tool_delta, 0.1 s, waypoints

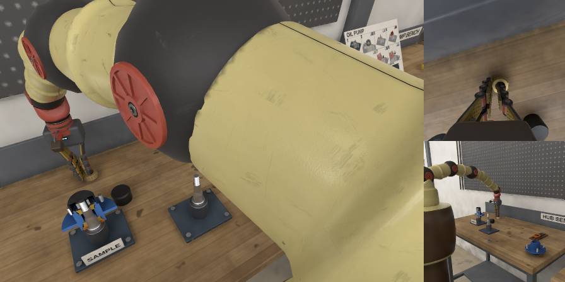R -423 565 573, 1 100 0, 95 -1 31, 10. Base. Camera 595, -1 62 79, 100 2 0

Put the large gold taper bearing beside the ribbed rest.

R500547467501500500497 B500500500
